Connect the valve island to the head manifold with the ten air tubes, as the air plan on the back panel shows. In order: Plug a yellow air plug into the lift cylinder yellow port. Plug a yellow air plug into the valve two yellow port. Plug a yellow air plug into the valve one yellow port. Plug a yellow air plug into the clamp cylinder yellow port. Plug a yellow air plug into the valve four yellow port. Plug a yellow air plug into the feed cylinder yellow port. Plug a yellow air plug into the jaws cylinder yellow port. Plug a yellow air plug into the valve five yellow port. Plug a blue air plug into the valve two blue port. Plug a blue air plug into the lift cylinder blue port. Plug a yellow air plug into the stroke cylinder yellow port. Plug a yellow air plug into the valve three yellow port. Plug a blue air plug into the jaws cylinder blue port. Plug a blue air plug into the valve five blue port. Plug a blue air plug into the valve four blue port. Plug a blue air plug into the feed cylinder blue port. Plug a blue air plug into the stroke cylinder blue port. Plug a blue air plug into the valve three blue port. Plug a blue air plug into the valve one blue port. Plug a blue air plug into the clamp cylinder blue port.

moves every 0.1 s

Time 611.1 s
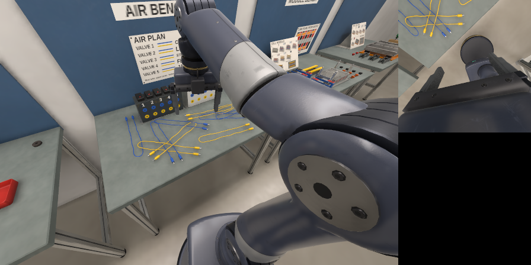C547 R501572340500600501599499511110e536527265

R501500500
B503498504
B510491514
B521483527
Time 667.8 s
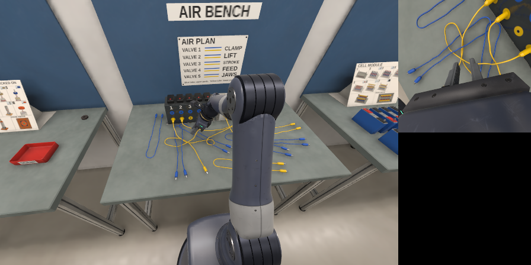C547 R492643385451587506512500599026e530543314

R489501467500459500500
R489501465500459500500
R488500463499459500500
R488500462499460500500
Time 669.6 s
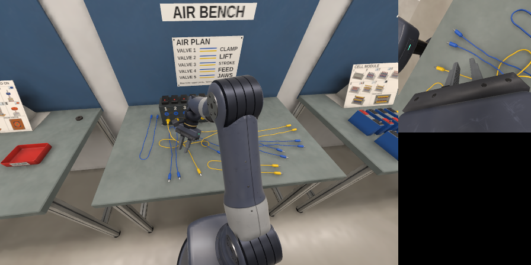C547 R482644354473587459418501557026e521544314

B513447499
B513446499
B512450500
B509460500
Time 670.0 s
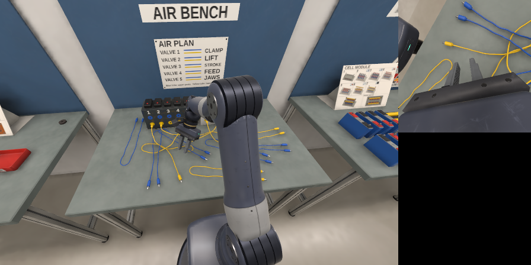C547 R482644354472587458418501557026e517545313

B507472500
B503487500
hold
hold
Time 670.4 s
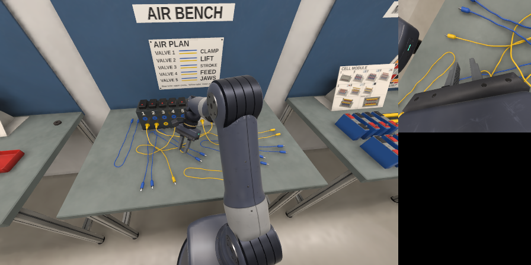C547 R482644354472587458418501557026e520545314

hold
hold
hold
hold
R499501493500496500500
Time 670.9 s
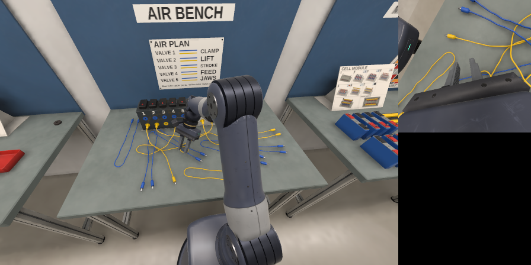C547 R482644354472587458418501557026e520545314

R496503486500490500500
R493505478500481500500
R491507473500472500500
R490508470501465501500
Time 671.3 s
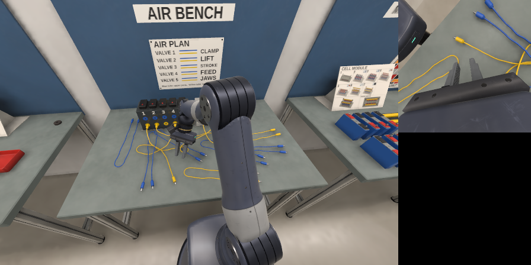C547 R479646346485587452405501532026e515545313

R491508471501463501500
R492507472500465500500
R492507474500468500500
R494505477500475500500
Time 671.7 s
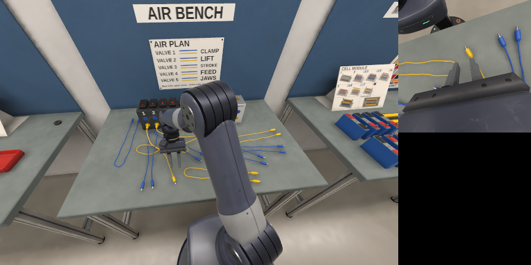C547 R475650334510587452402501480026e506546309

R495504481500481500500
R496503485500487500500
R497503489500492500500
R499501493500496501500
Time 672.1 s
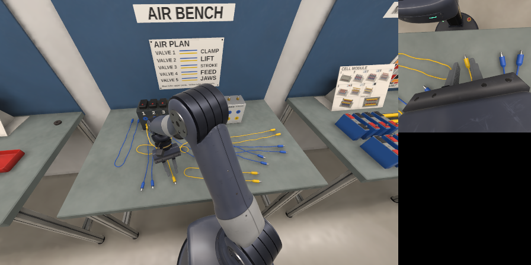C547 R473651328521587455408501460026e502546306

R500500497
R500500499500500500500
hold
R501499499
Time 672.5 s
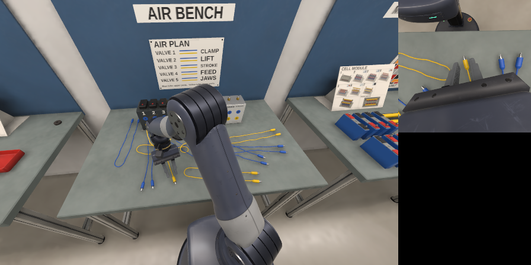C547 R473652326521587455409501458026e501546305

hold
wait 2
R501499501
hold
hold
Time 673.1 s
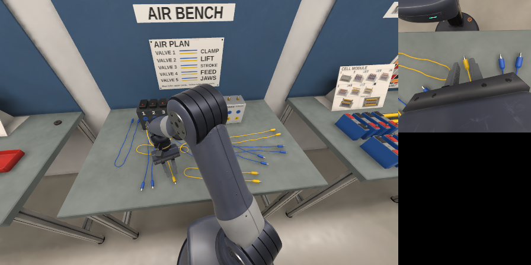C547 R473652327521587455409501458026e501546305

hold
R502507500
R503515500
R503521500
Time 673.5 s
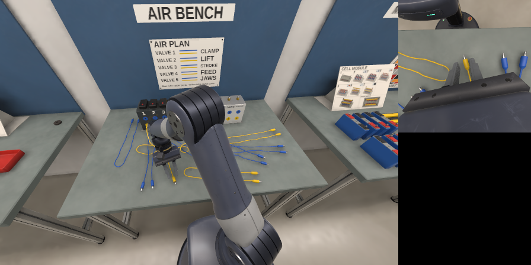C547 R473656327521587455409501458026e500547307

R502522500
R501518500
R501512500
R501507499
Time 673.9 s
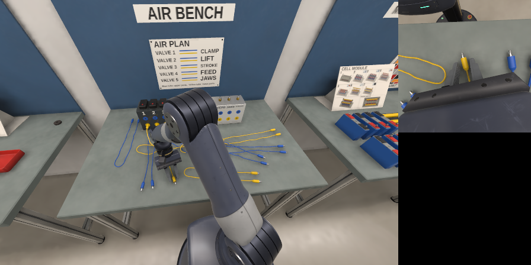C547 R473663327521587455409501458026e498551310

R501503499
hold
R501500499500500500474
hold
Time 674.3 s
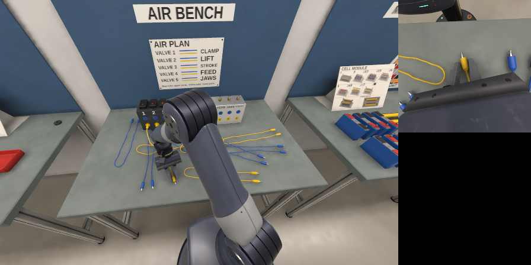C547 R473663327521587455409500458017e497551310

hold
hold
R502500500
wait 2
R501492500
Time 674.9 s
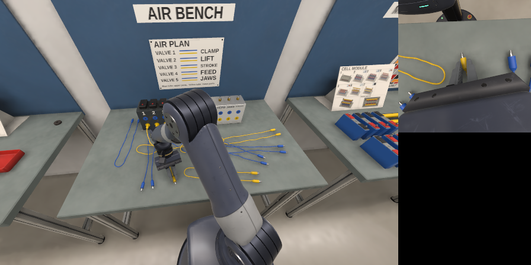C547 R473663327521587455409501458012e497551310

R502483500500503500500
R504467503500511501500
R507454506500519501500
R510446510500526500500
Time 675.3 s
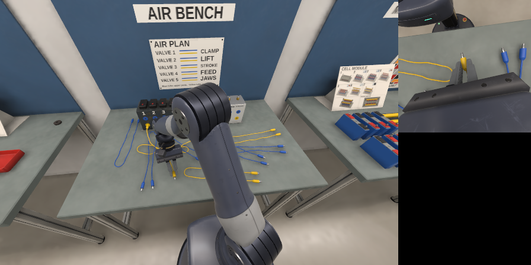C547 R475651328513587453404500473012e505545306

R513445515500532499500
R520450523500536500500
R526459530499539500500
R529473535499539500500
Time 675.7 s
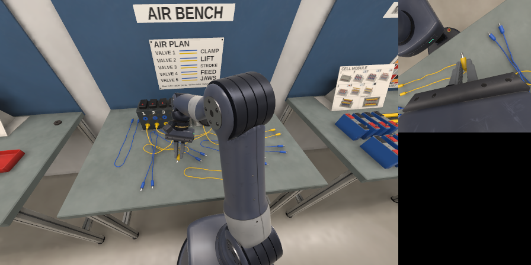C547 R482630338488587452403500526012e520537300

R530484537500539500500
R531491537500539500500
R532496538501539500500
R530499537501539499500
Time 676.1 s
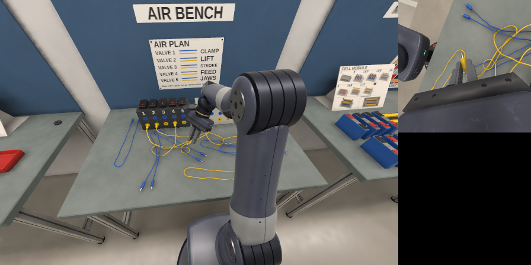C547 R493625352465587465429500571012e530536301

R530500536500539499500
R530500535500539500500
R530500535501539500500
R529499535501539499500
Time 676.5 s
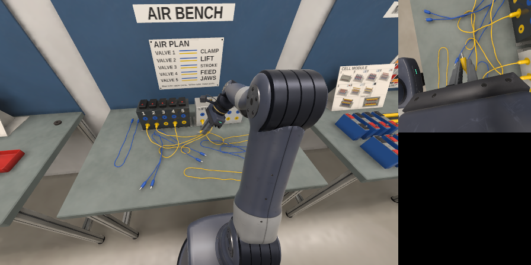C547 R508625370451587494488500599012e537535300

R529499536500540499500
R530500537500539500500
R531502538501539500500
R532507539501540499500
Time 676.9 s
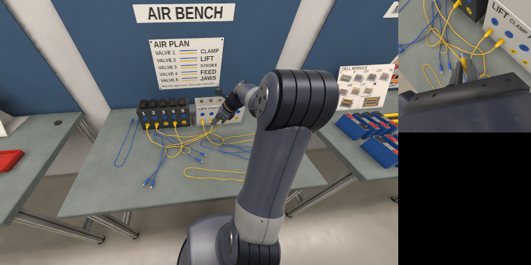C547 R519626385455587519540501592012e540535300

R531513538500540499500
R529525535500539499500
R525537532500538499500
R517543527501533499500
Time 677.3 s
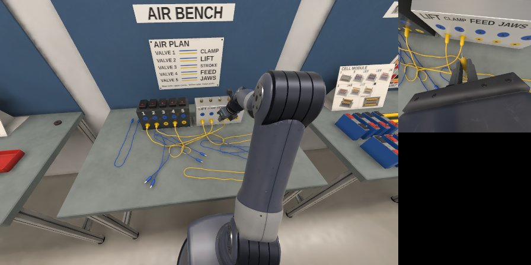C547 R533636402476587543588500548012e541539308

R510543523501528499500
R504535520500521500500
R501524518500514500500
R500515514500509499500
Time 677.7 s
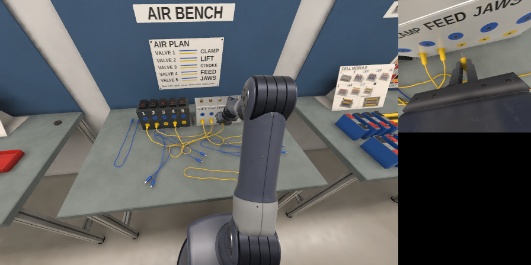C547 R536651412492587548599500517012e539547319

R499508510500505499500
R499504505
R500502502500501500500
R500500500
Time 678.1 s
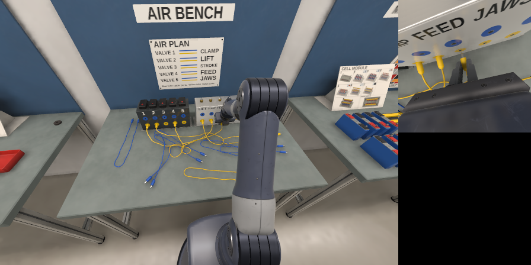C547 R536653415495587549599499512012e538549322

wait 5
R500499499
hold
hold
R500498500
R499498502
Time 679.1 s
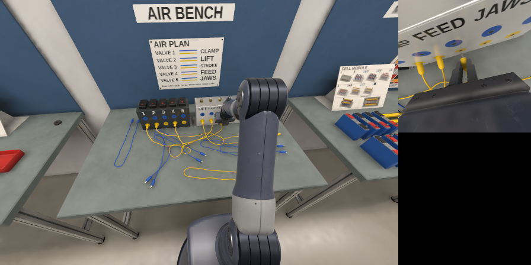C547 R536653415495587549599500512012e538549322

R499498502
R500499501
R500499502
R500499505
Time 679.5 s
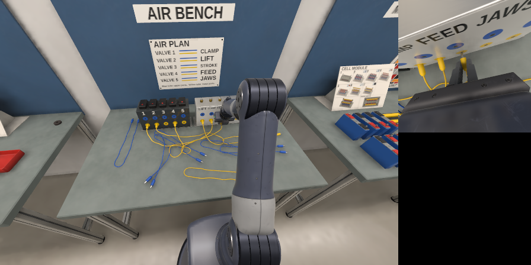C547 R535653416495587549599500512012e538550323

R500499507
R499499508
R499499510
R499499510
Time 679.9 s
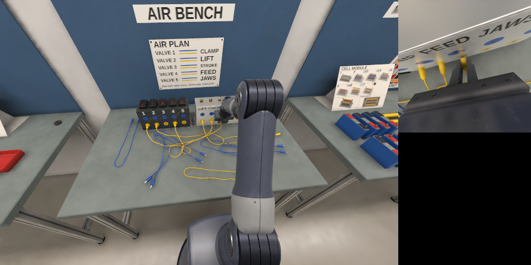C547 R535653419495588548599499512012e538551325

R499500510
R499500509
hold
R499499506
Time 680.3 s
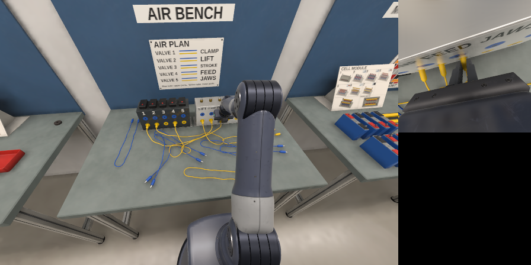C547 R535653420495588547599500512012e537552326

R500499503
R500499499
hold
R500499499
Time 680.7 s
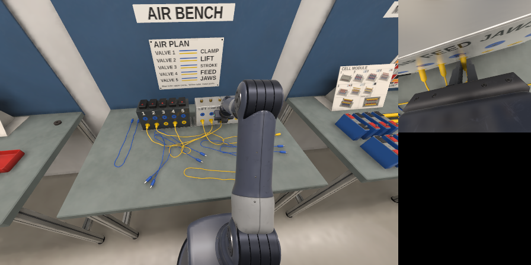C547 R535653420495587549599499512012e538551325

R500499499
hold
R500499499501500500513
hold
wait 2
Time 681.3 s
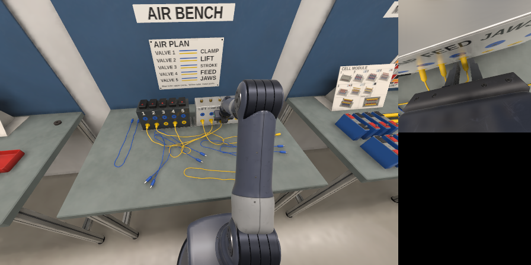C547 R535653420495587549599499512025e538551324

R501498498
R501493494
R504486489500501500500
R517480482500507500500
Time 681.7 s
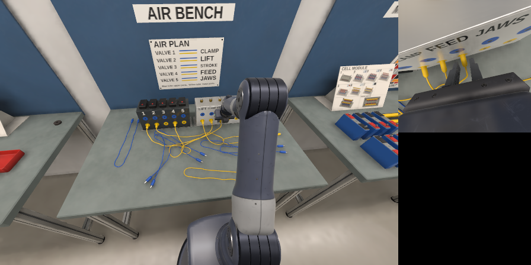C547 R537649416496587549600499510025e538549322

R534478477500514500500
R551487479500521500500
R562497484500527500500
R567503488500532500500
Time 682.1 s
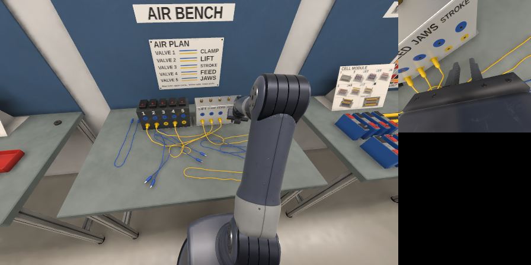C547 R555645409509587549598500482025e543543315

R569505490500535500500
R569507491500537499500
R569507491501538499500
R568506491501537499500
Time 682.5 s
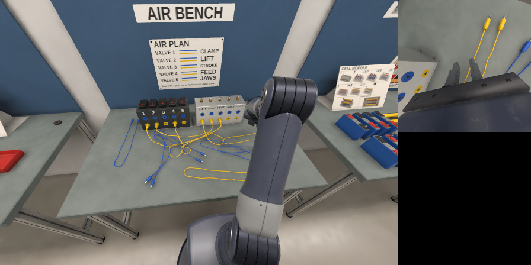C547 R588648405535586536571501429025e550547318

R567506491500535499500
R562506492500530499500
R556506492500524499500
R544504493500517499500
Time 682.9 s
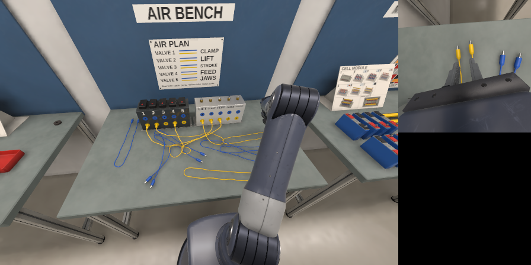C547 R614650402547586519536500407025e559555324

R533503495500512499500
R523502496500508499500
R515501497500504500500
R509500498500502500500
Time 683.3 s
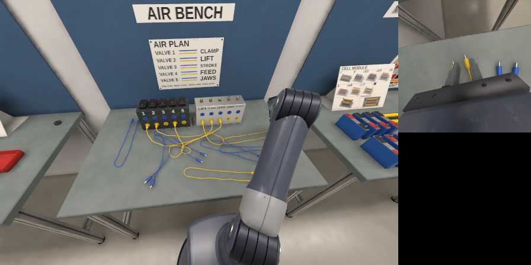C547 R622651401549586514527500404025e564559326

R504499499
hold
hold
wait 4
R499507499
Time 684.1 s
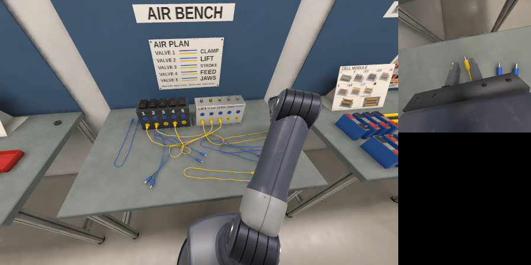C547 R623651401549586513526500403025e565559326

R498515499
R499520499501500500500
R500522499
R500519499
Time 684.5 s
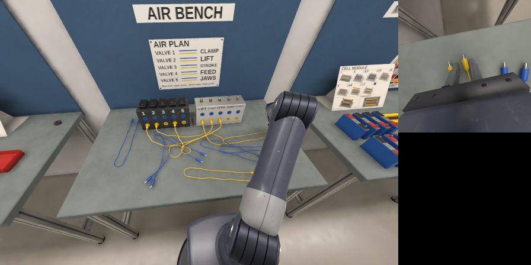C547 R623661401549586514526501403025e566563329

R499513499
R499506499
R500502499
R500500499
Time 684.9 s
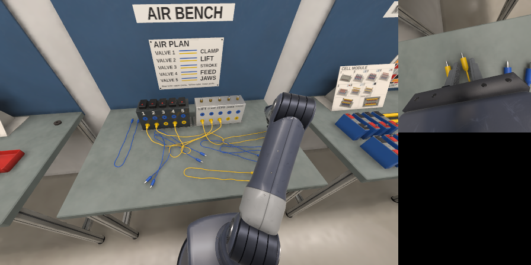C547 R623663401549586514526501403025e567564330

R500500499500500500474
hold
hold
hold
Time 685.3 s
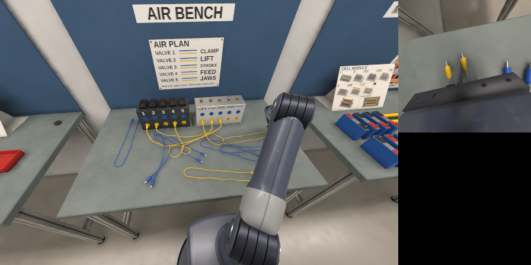C547 R623663401549586514526501403012e567564330

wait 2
R500492500
R497484500500498500500
R484475501500492500500
R468472503500485500500
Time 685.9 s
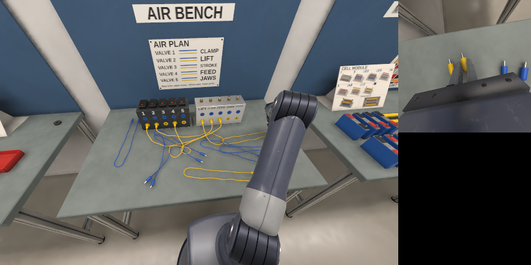C547 R620657401548586517531501405012e564560327

R454478504500478500500
R445486506500471501500
R441492506500467501500
R441495506500465500500
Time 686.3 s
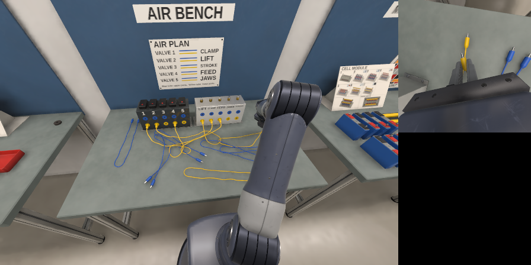C547 R598651403538586534566500425012e555550320

R441496506500464500500
R442497507500464501500
R444497507500466501500
R444498508500468501500
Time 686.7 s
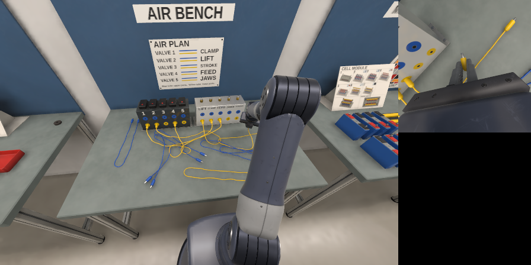C547 R573649406516586548595500468012e549545316

R447500511500471501500
R453503514500476501500
R465506516500482501500
R477507516500488500500
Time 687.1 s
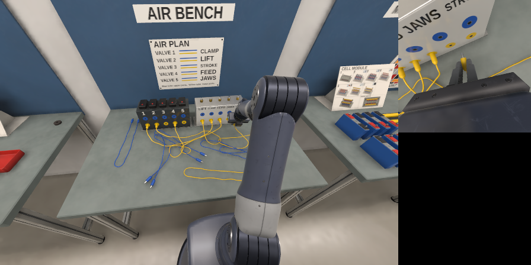C547 R553651412498586550600500503012e545547319

R487507514500493500500
R494505510501496500500
R498503506
R500500502500499501500
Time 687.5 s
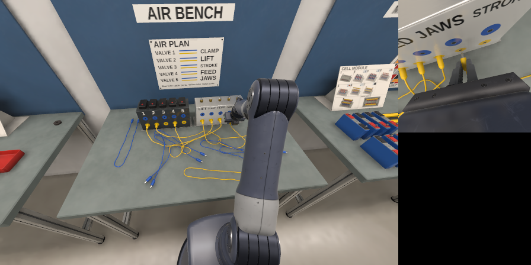C547 R549653417495586550599500511012e544550323

R500500500
hold
hold
hold
R500498501
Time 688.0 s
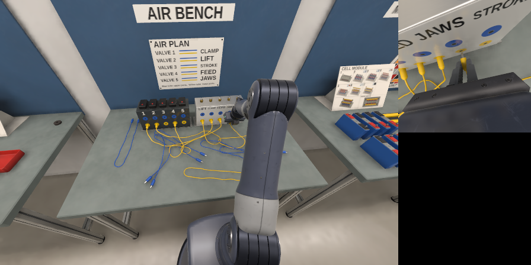C547 R549653417494586550599500511012e545550323

R500497503
hold
R500499500
R500499502
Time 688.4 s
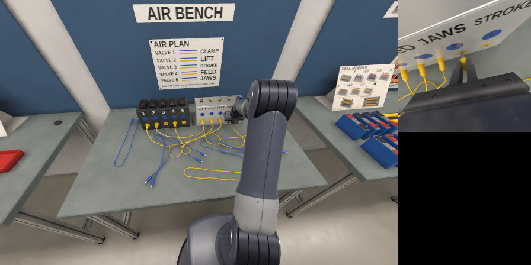C547 R549653418494586550599500511012e545551323

R500499504
R499499506
R499499509
R499499510
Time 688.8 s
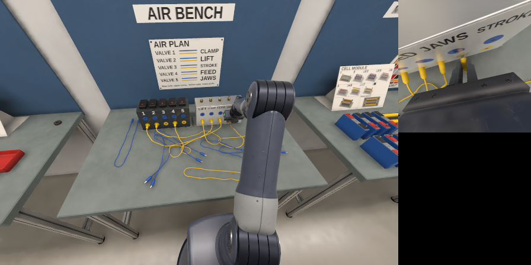C547 R549653420494587549599500511012e544552325

R499499510
R499499510
R499499509
hold
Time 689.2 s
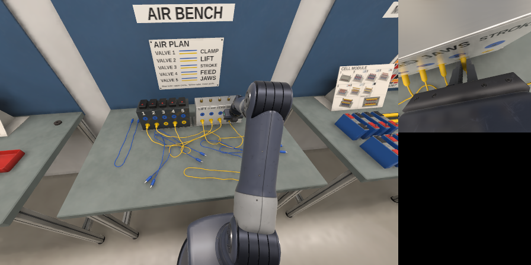C547 R549653422494587549599500511012e544553327

hold
R500499503
R500499500
R500499499
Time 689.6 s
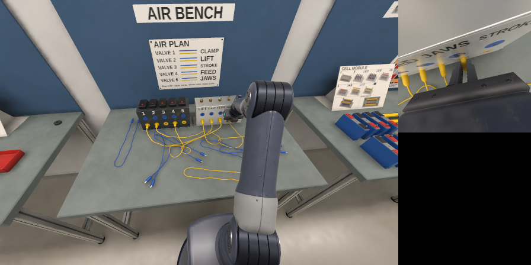C547 R549653421494587550599500511012e544553326

hold
hold
R500499499501500500514
hold
R500499499500500500500
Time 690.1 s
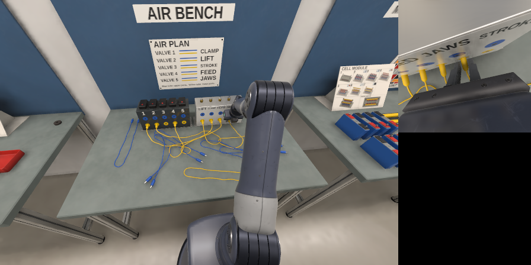C547 R549653421494586550599500511025e544552325

hold
R501495497
R501489491
R511482485500505500500
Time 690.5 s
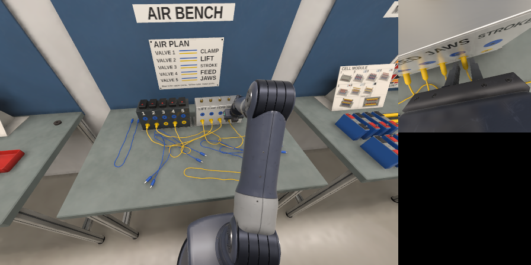C547 R549651420494586550599500511026e544551324

R529479480500515500500
R545483481500525500500
R554494487500532500500
R557502492500536499500
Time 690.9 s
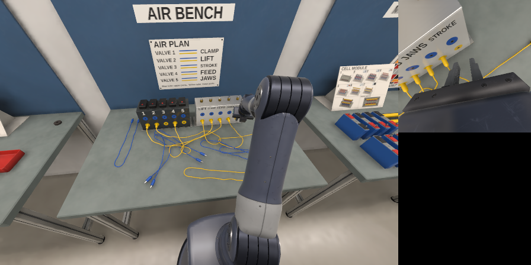C547 R566645413511586550598501478026e547546317

R557506496500539499500
R557507496500540500500
R559507497500542499500
R559507496500540499500
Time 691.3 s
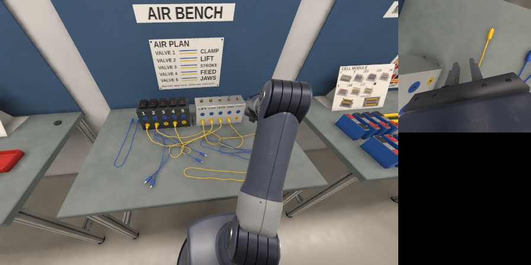C547 R590647412536586535569501428026e552551323

R557507496500536499500
R550506497500529499500
R542505497500522499500
R529503497500514499500
